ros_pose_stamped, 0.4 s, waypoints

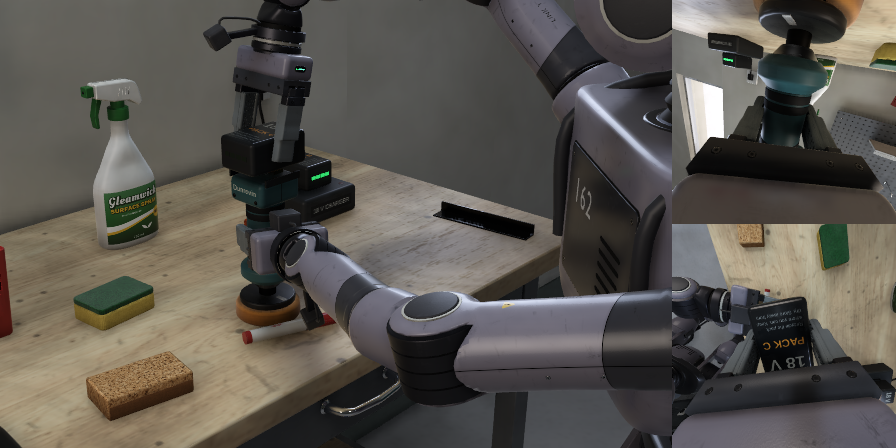R 496 -307 244, 16 14 -98, 70 -71 1, 68. L 496 -313 119, 34 -92 -18, 94 35 1, 52. Camera 430 875 616, -2 -93 -38, -100 2 0
right_pose: {position: {x: 0.4960, y: -0.3067, z: 0.2443}, orientation: {x: -0.920, y: -0.377, z: -0.100, w: 0.036}}
right_gripper: {position: 0.0681}
left_pose: {position: {x: 0.4965, y: -0.3133, z: 0.1187}, orientation: {x: 0.441, y: 0.627, z: -0.364, w: 0.529}}
left_gripper: {position: 0.0518}

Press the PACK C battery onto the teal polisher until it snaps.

right_pose: {position: {x: 0.4963, y: -0.3067, z: 0.2316}, orientation: {x: -0.919, y: -0.378, z: -0.103, w: 0.034}}
right_gripper: {position: 0.0582}
left_pose: {position: {x: 0.4967, y: -0.3135, z: 0.1177}, orientation: {x: 0.441, y: 0.628, z: -0.364, w: 0.528}}
left_gripper: {position: 0.0418}
